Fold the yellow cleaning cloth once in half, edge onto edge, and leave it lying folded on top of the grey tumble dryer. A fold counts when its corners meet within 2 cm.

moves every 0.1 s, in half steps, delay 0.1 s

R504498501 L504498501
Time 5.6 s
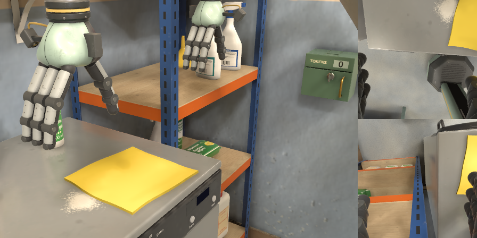C521 R519552495501600500446501416126t500425645i523574647m500574647r477574647e595471506 L462552386500600501554500584126t500576645i523426647m500426647r477426647e524472342

R502500498500490500500t500503500i500496500m500496500r500496500 L504500503500490500500t500496500i500504500m500504500r500504500
R501504492500476500500t500507500i500493500m500493500r500493500 L505502505500476500500t500493500i500507500m500507500r500507500e500494510
R500508486500468500500t500510500i500491500m500491500r500491500 L509506509500468500500t500490500i500510500m500510500r500510500
R499510482500466502500t500510500i500490500m500490500r500490500 L512508514500466502500t500489500i500510500m500510500r500510500
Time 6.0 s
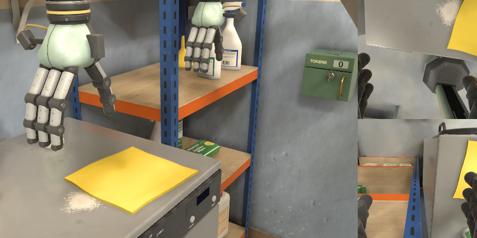C521 R518553494501600500459501409117t500431646i523566647m500566647r477566647e595471505 L462552387500600501541499591118t500569645i523433647m500433647r477433647e525471343

R498514475500464502500t500509500i500490500m500490500r500490500 L516514517500464500500t500491500i500510500m500510500r500510500
R497518469500464500500t500507499i500489499m500489499r500489499 L517516521500464500500t500493500i500511500m500511500r500511500
R495522467500466500500t500506499i500489499m500489499r500489499 L517520523500464500500t500494500i500511500m500511500r500511500
R496524463500464500500t500506500i500489500m500489500r500489500 L516524525500464502500t500494500i500511500m500511500r500511500
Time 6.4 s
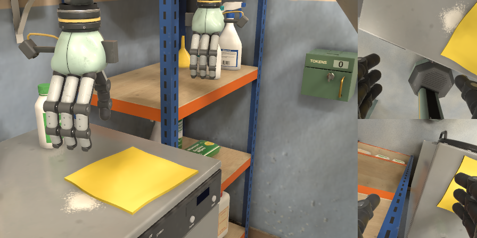C521 R517557487501600500485501401095t500441645i523553646m500553646r477553646e593471503 L465556391500600500515500599095t500559646i523447647m500447647r477447647e523474342

R496524463500464500500t500507499i500490500m500490500r500490500 L518526525500466500500t500493500i500511500m500511500r500511500
R496526463500464502500t500508499i500489500m500489500r500489500 L520526525500466500500t500492499i500511500m500511500r500511500
R493526465500466502500t500509500i500489500m500489500r500489500 L520526525500466500500t500491499i500511500m500511500r500511500
R496530463500466500500t500510500i500488500m500488500r500488500 L518528525500464500500t500491500i500512500m500512500r500512500
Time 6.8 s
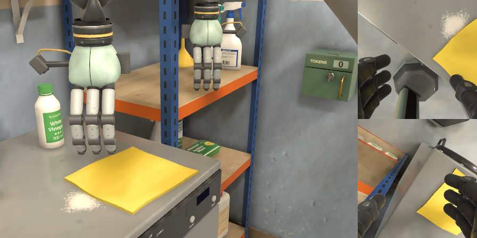C521 R515563479500600501512501401074t500448645i523540646m500540646r477540646e589473500 L469563397500600500489500599074t500551645i523460647m500460647r477460647e520477342

R496532463500464500500t500510500i500488500m500488500r500488500e479508477 L519532523500464500500t500490500i500512500m500512500r500512500
R494532463498466500500t500510500i500488500m500488500r500488500e481510479 L519532523500464502500t500490500i500511500m500511500r500511500
R494532463498466502500t500510500i500495500m500495500r500495500 L518532525500464500500t500490500i500505500m500505500r500505500
R495534465500464502500t500510500i500496500m500496500r500496500 L518534527502466500500t500490500i500504500m500504500r500504500
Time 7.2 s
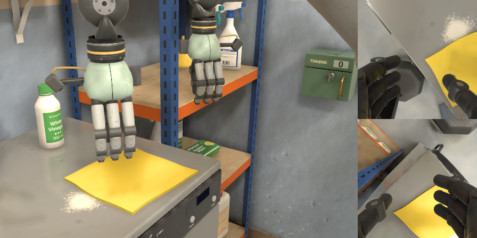C521 R513571471501600500537500407051t500459645i523528647m500528647r477528647e585475495 L472570402500600500463500593051t500541645i523472647m500472647r477472647e516480344

R495536465500464502500t500511500i500498500m500498500r500498500 L518536525500466500500t500489500
R494538463500464500500t500505500i500499500m500499500r500499500 L518538525500464500500i500501500m500501500r500501500
R494538463500466500500t500506499i500495499m500495499r500495499 L518538525500464502500t500494499i500505499m500505499r500505499
R495538465500466502500t500501500i500499500m500499500r500499500 L518538525500464502500t500498500i500501500m500501500r500501500
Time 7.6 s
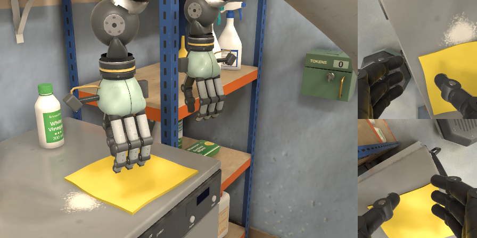C521 R512579463501600500561500420040t500468645i523526646m500526646r477526646e581478490 L475579408500600500440500580039t500531645i523474647m500474647r477474647e513484346

R495538465500464502500t500504500 L519540523502464500500t500496500e477528515
R495538467500466500500t500505499i500499500m500499500r500499500 L519538523502466500500t500494498i500502499m500502499r500502499e476534510
R495536467500474500500t500512497i500495499m500495499r500495499e474530482 L517536521500474500500t500488496i500505498m500505498r500505498e478532513
R496532473t500502500i500501500m500501500r500501500e477532494 L514532516t500499500i500499500m500499500r500499500
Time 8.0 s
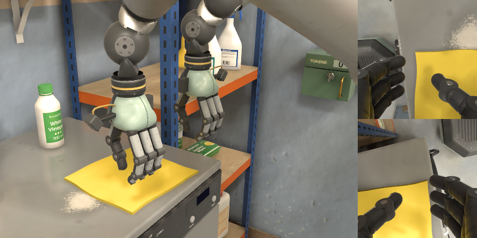C521 R510588455500600500578500437032t500473644i523523646m500523646r477523646e576483486 L478587412500600500422500563030t500525644i523477646m500477646r477477646e508490349

R499524482 L512524514
R500516488 L508514511
R502508490 L507508507
hold
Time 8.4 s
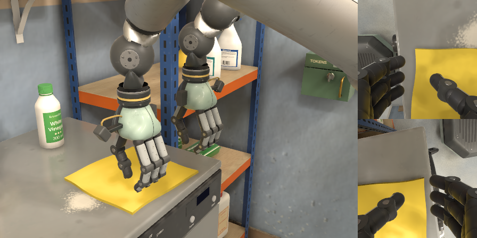C521 R509592452500600500578500438034t500473644i523525646m500525646r477525646e573486484 L480592415500600500422500562034t500527645i523475646m500475646r477475646e507491351

hold
R504500503
hold
hold
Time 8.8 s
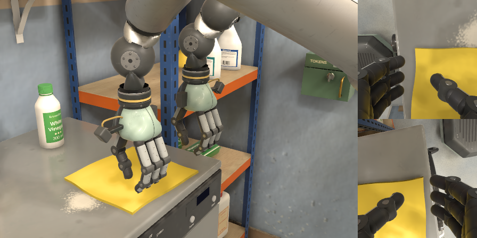C521 R509592452500600500578500438035t500473645i523525646m500525646r477525646e573486485 L480592415500600500422500562034t500527645i523475646m500475646r477475646e507491351

hold
R506496501 L504496501
L506496501
hold
hold
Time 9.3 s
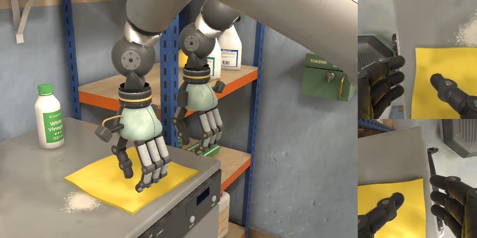C521 R510592452500600500578500438035t500473645i523525646m500525646r477525646e573486485 L480592415500600500422500562034t500527645i523475646m500475646r477475646e507491351

R502500500 L500500502
R494510497e488520498 L497508508
R484522496e478538497 L492520513
R481534495500498500500e472548496 L489532519500498500500
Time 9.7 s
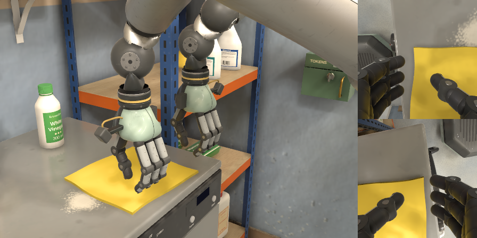C521 R508594451500600500578500438035t500473645i523525646m500525646r477525646e571490485 L479594416500600500422500562034t500527645i523475646m500475646r477475646e506492353

R479542493e471554493 L487538520
R479546493e471558491 L489542521
R483546493e475556490 L491542517
R492536497e483540493 L496534510
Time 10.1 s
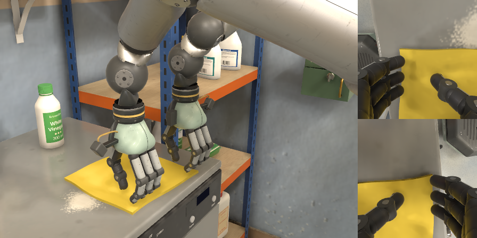C521 R503604450500600500579499439035t500473645i523525646m500525646r477525646e566501483 L476603420500600500421500561034t500527645i523475646m500475646r477475646e503497359

R500524498e490526496 L502524502
R504516501e494520501 L504516501
R504520501e492524501 L504516499
Rt500500501i500501501m500501501r500501501 L502518500
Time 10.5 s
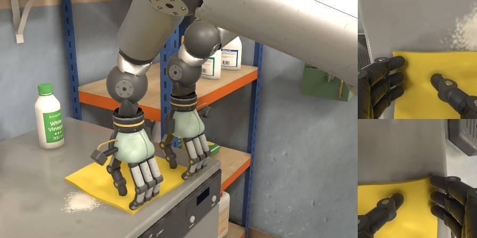C521 R503607449500600500579500438035t500472644i523525646m500525646r477525646e564504484 L476606421500600500421500562034t500527645i523475646m500475646r477475646e502498360

Rt500502500i500500501m500500501r500500501
Rt500505499i500499500m500499500r500498500 Lm500499501
Rt500507499i500497500m500497500r500497500 Li500499501r500499501
Rt500506499i500498500 L502516498m500499501
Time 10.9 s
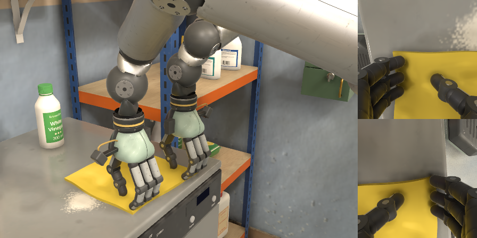C521 R503607449500600500579500439032t500475644i523524645m500524646r477524646e564505484 L476606421500600500421500561034t500527644i523475646m500475646r477475646e502499361

Lt500501501r500498501
Rt500502500 Li500499501m500498501
Rt500500501i500499501 Li500498501
R502516502t500502500 L502514498t500498501i500502501m500501501r500501501
R502510502t500506499i500496500m500496500r500496500 L502508498t500495499i500502500m500502500r500502500
R502504502t500512496i500493499m500493499r500493499 L502504498t500487496i500507498m500507499r500506499
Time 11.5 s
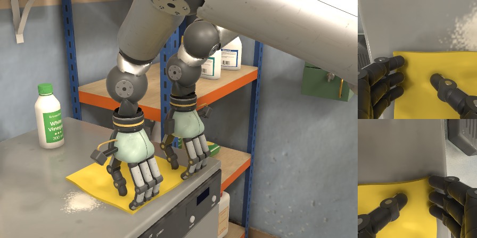C521 R502607450500600500579500439026t500479643i523522645m500522645r477522646e564505484 L476606421500600500421500562033t500526645i523475647m500475646r477475646e502498360

Rt500519492i500489497m500489497r500489497 Lt500478492i500512497m500512497r500512497
R504504501t500518493i500489497m500489497r500489497 Lt500478491i500513497m500512497r500512497
Ri500491498m500490498r500491498 L504502499t500484493i500511497m500510497r500511497
Rt500507498 Lt500490497i500508499m500508499r500508499
